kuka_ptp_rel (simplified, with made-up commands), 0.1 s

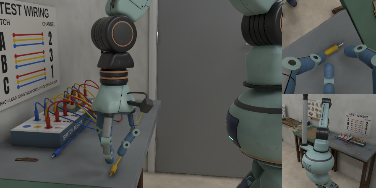R joints -37 36 108 -6 29 14, 361 303 48, 0 4 -100, 89 46 2, 26, tips 0 -14 146, 31 18 146, -12 7 146. Torso joints 278. Base. Camera 224 885 308, 13 -97 -22, -99 -14 0

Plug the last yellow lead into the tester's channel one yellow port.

GRIP(28.6)
